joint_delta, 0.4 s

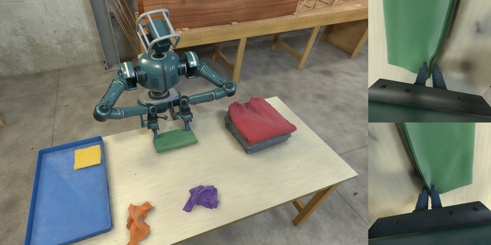R joints 84 38 -119 137 -137 78 21, 313 -128 820, 32 0 -95, 95 -1 32, 9. L joints 80 32 -114 135 -136 82 20, 312 96 820, 33 -1 -94, -94 2 -33, 15. Torso joints 379. Base. Camera 1317 -288 1938, -67 24 -70, 34 94 0

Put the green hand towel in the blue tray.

R513503511512523511497496 L511503511510521509498494 B500500500
